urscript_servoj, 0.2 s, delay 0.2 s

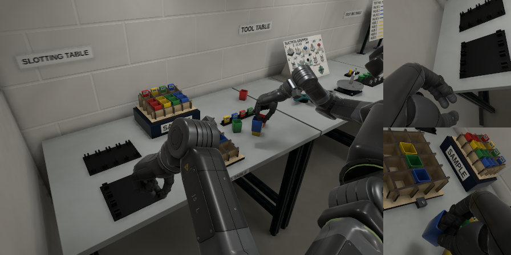R joints 65 44 -37 131 59 -99 42, 432 -154 137, 6 2 -100, 93 36 6, 0, tips 15 41 124, 23 55 125, 6 54 125, -10 43 56, -22 41 51. L joints 133 88 -99 118 80 -86 40, 411 427 203, 0 0 -100, -98 -21 0, 10, tips 15 -34 125, 24 -59 125, 6 -59 126, -10 -40 66, -21 -39 60. Torso joints 230. Base. Camera 79 675 634, 57 -63 -53, -75 -66 -1
servoj([1.1297, 0.7696, -0.6425, 2.2883, 1.0322, -1.7356, 0.7371]) # right
rq_move(255) # right
set_thumb([0.015, 0.041, 0.124]) # right
set_index([0.023, 0.055, 0.125]) # right
set_middle([0.006, 0.054, 0.125]) # right
set_ring([-0.010, 0.043, 0.056]) # right
set_little([-0.022, 0.041, 0.051]) # right
servoj([2.3166, 1.5435, -1.7260, 2.0588, 1.3922, -1.5066, 0.6999]) # left
rq_move(229) # left
set_thumb([0.015, -0.034, 0.125]) # left
set_index([0.024, -0.059, 0.125]) # left
set_middle([0.006, -0.059, 0.126]) # left
set_ring([-0.010, -0.040, 0.066]) # left
set_little([-0.021, -0.039, 0.060]) # left
set_torso([0.230])
set_base([0.000, 0.000, 0.0000])

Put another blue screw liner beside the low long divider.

servoj([1.4098, 0.5178, -1.0116, 2.1811, 0.8299, -1.9100, 1.2198]) # right
set_thumb([0.016, 0.056, 0.119]) # right
set_index([0.022, 0.048, 0.122]) # right
set_middle([0.005, 0.047, 0.122]) # right
set_ring([-0.010, 0.043, 0.055]) # right
set_little([-0.021, 0.041, 0.051]) # right
servoj([2.3195, 1.5433, -1.7233, 2.0575, 1.3954, -1.5094, 0.6985]) # left
rq_move(230) # left
set_thumb([0.015, -0.035, 0.124]) # left
set_middle([0.006, -0.059, 0.125]) # left
set_ring([-0.010, -0.040, 0.065]) # left
set_little([-0.022, -0.039, 0.059]) # left
set_torso([0.229])
set_base([0.000, 0.000, 0.0002])
